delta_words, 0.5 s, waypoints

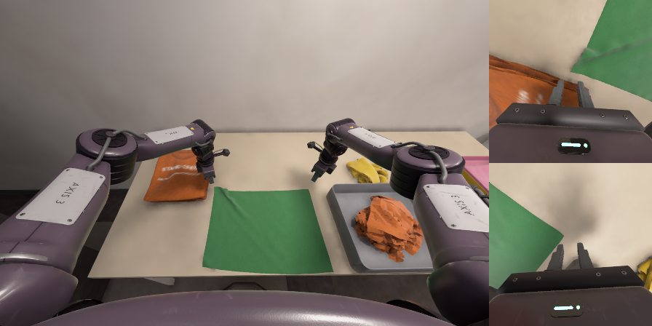R 336 673 471, -3 100 0, 71 2 70, 26. L -156 673 464, 0 100 0, 26 0 -97, 26. Base. Head 0 50. Camera 762, 0 77 64, 100 0 0

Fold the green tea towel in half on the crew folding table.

R left 13 up 7 near 13 open 5 L right 12 near 12 cw 6 close 7
